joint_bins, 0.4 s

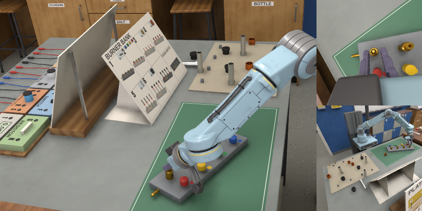R joints -56 57 -14 71 -59 58 87, 603 423 77, 63 -31 -71, -43 -90 1, 24. Torso joints 518. Base. Camera 262 1320 860, 31 -80 -52, -95 -30 -11

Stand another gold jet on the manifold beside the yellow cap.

127 122 128 129 129 132 123 86 128 128 128 128
